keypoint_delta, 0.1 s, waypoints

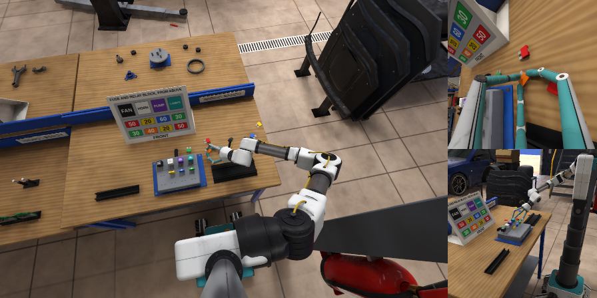R -93 1122 492, -63 65 43, 53 76 -37, 20, tips 0 -11 196, 19 4 198, -18 4 198. Base. Camera 1135, 0 91 41, 100 0 0

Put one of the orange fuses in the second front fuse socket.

R500463502506511492491489503t500500500i485498496m514498496 B500500500
